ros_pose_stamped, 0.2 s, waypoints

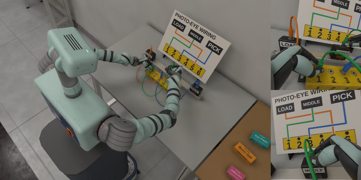R 665 -8 97, 28 78 -55, 95 -29 7, 1, tips 16 31 104, 13 50 106, 6 38 52. L 584 102 54, 19 -81 -56, -96 -28 8, 2, tips 14 -29 104, 14 -49 105, 6 -38 53. Base. Camera -157 -516 1212, 39 41 -83, 73 -69 0
right_pose: {position: {x: 0.6650, y: -0.0079, z: 0.0969}, orientation: {x: -0.699, y: -0.537, z: -0.397, w: 0.256}}
right_gripper: {position: 0.0009}
right_thumb: {thumb_x: 0.0157, thumb_y: 0.0306, thumb_z: 0.1036}
right_index: {index_x: 0.0133, index_y: 0.0505, index_z: 0.1057}
right_middle: {middle_x: 0.0059, middle_y: 0.0377, middle_z: 0.0524}
left_pose: {position: {x: 0.5838, y: 0.1021, z: 0.0538}, orientation: {x: 0.717, y: -0.515, z: 0.354, w: 0.308}}
left_gripper: {position: 0.0018}
left_thumb: {thumb_x: 0.0139, thumb_y: -0.0287, thumb_z: 0.1044}
left_index: {index_x: 0.0142, index_y: -0.0487, index_z: 0.1053}
left_middle: {middle_x: 0.0059, middle_y: -0.0375, middle_z: 0.0528}
base: {forward: 0.0000, left: 0.0000, turn_left: 0.000}

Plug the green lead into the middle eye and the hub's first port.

right_pose: {position: {x: 0.6666, y: -0.0075, z: 0.0966}, orientation: {x: -0.702, y: -0.536, z: -0.392, w: 0.257}}
right_gripper: {position: 0.0000}
right_thumb: {thumb_x: 0.0163, thumb_y: 0.0566, thumb_z: 0.0906}
right_index: {index_x: 0.0192, index_y: 0.0214, index_z: 0.0905}
right_middle: {middle_x: 0.0059, middle_y: 0.0378, middle_z: 0.0523}
left_pose: {position: {x: 0.5854, y: 0.1011, z: 0.0536}, orientation: {x: 0.719, y: -0.515, z: 0.350, w: 0.308}}
left_gripper: {position: 0.0000}
left_thumb: {thumb_x: 0.0166, thumb_y: -0.0575, thumb_z: 0.0904}
left_index: {index_x: 0.0189, index_y: -0.0210, index_z: 0.0895}
left_middle: {middle_x: 0.0058, middle_y: -0.0376, middle_z: 0.0527}
base: {forward: 0.0000, left: 0.0001, turn_left: 0.000}
